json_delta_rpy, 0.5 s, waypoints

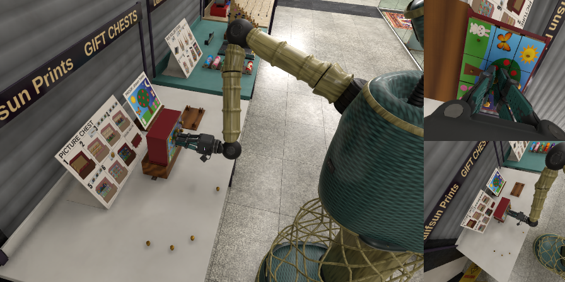R 721 -298 155, 97 -23 0, 0 0 100, 9. Base. Camera 621 647 987, -3 -75 -66, -100 0 5

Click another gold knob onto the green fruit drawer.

{"arm": {"position": {"x": -3.0, "y": 0.4, "z": -0.4}, "grip": 0.00}, "base": {"forward": -0.1, "left": 0.0, "turn_left": 0.0}}
